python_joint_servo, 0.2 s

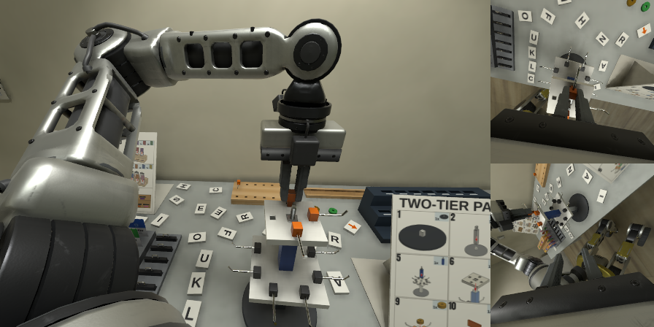R joints 129 63 -104 120 -30 69 39, 304 -108 1132, -17 68 -71, 18 -68 -71, 36. L joints 138 55 -114 121 121 -91 106, 338 214 1068, 0 0 -100, 72 -70 0, 13. Torso joints 374. Base. Head 48 29. Camera 101 68 1274, 58 65 -49, 74 -67 0
right.servo_j([2.254, 1.094, -1.807, 2.090, -0.531, 1.210, 0.687])
right.gripper.move(0.036)
left.servo_j([2.404, 0.961, -1.993, 2.106, 2.107, -1.593, 1.848])
left.gripper.move(0.013)
torso.move(0.374)
base.move(0.000, 0.000, 0.000)
head.move(0.839, 0.507)

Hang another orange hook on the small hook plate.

left.servo_j([2.391, 0.966, -1.999, 2.119, 2.091, -1.578, 1.853])
left.gripper.move(0.000)
